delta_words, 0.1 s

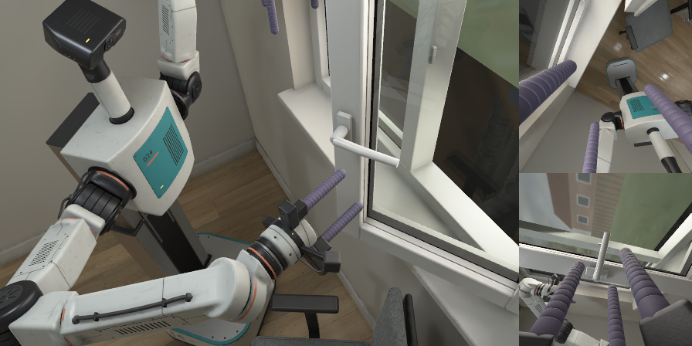R 35 587 429, 74 0 68, 59 50 -64, 64. L -30 489 846, 0 100 0, -36 0 -93, 116. Camera 2049, -13 76 63, 99 17 0

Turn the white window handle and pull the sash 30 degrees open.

R near 1 L left 1 tipaway 0
